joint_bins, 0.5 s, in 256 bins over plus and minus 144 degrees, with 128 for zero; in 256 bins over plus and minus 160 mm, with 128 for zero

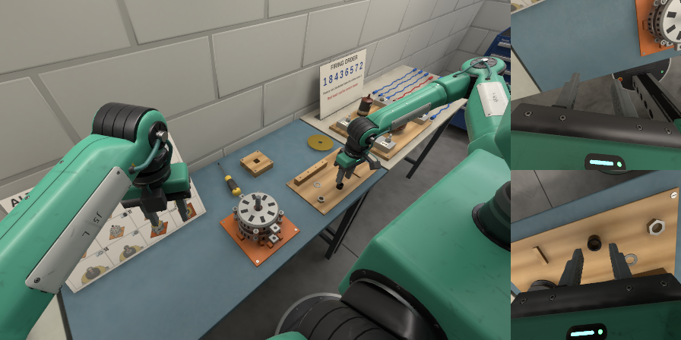R joints 110 58 -125 134 -94 69 76, 408 -248 59, 0 1 -100, 5 100 1, 38. L joints 142 69 -120 122 -65 98 27, 429 351 295, 0 0 -100, -38 -92 0, 46. Torso joints 636. Base. Camera 112 369 700, 57 -41 -71, -58 -82 1

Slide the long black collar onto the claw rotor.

127 128 128 128 127 128 128 89 128 128 128 128 128 128 128 108 128 128 128 128
